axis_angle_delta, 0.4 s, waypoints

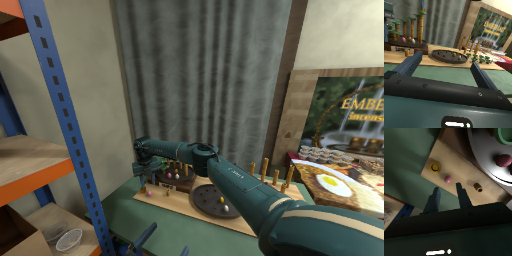R 632 -201 83, 0 0 -100, -16 -99 0, 36. L 344 -156 111, 34 -94 7, -94 -34 0, 110. Base. Head -38 18. Camera 103 -57 529, 75 -58 -31, -61 -79 0

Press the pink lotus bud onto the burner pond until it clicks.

right position: 0.0 -0.1 -3.2; rotation: -0.16 -0.87 -0.46 0.2
left position: 0.0 0.0 0.0
